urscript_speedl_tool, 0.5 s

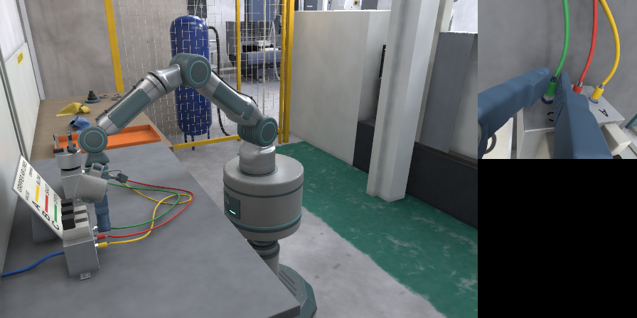R -389 566 882, 10 94 -33, 40 -34 -85, 11. Base. Camera 618, 0 38 93, 100 1 0

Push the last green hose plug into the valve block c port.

speedl(in_tool([-0.015, 0.000, 0.000, 0.00, 0.00, 0.00]), a=5)
rq_move(255)
set_base([0.000, 0.000, 0.000])
